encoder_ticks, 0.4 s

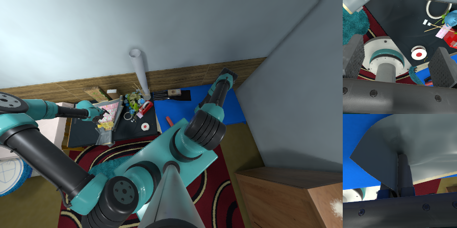R joints 70 85 104 19 -33 -63, 100 -491 17, -3 -7 -100, -40 -91 7, 2. L joints 8 64 112 -87 20 99, 593 216 299, 1 0 -100, 35 -94 0, 94. Camera 14 -34 1165, 29 -22 -93, -61 -79 0
2839,3020,3233,2259,1674,1331,2,2133,2781,3317,1053,2272,3179,94

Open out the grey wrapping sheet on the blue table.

2831,3018,3216,2296,1700,1502,0,2133,2781,3317,1053,2272,3179,94
